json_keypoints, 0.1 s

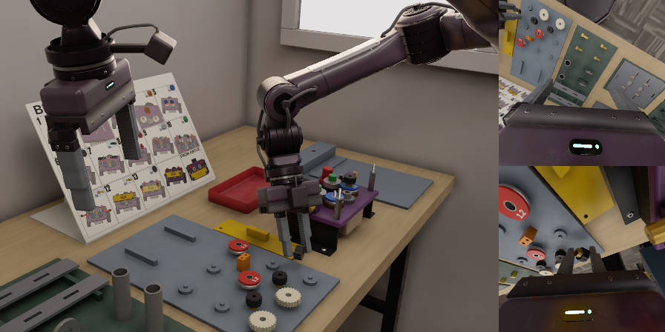R 465 -88 43, -37 23 -90, -53 -85 0, 29. L 524 286 303, -4 -14 -99, -36 92 -11, 110. Base. Camera 85 652 541, 51 -77 -38, -82 -57 3
{"right": {"points": [509.2, -115.7, 150.6, 477.8, -67.1, 42.7, 451.8, -108.5, 42.7]}, "left": {"points": [528.4, 303.1, 422.2, 500.0, 346.6, 296.0, 547.1, 226.3, 310.9]}, "base": [0.0, 0.0, 0.000]}

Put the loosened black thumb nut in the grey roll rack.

{"right": {"points": [507.0, -115.2, 134.8, 474.6, -68.4, 26.9, 450.7, -105.7, 26.9]}, "left": {"points": [528.2, 303.4, 422.3, 499.8, 347.0, 296.1, 546.9, 226.7, 310.9]}, "base": [0.0, 0.1, 0.000]}
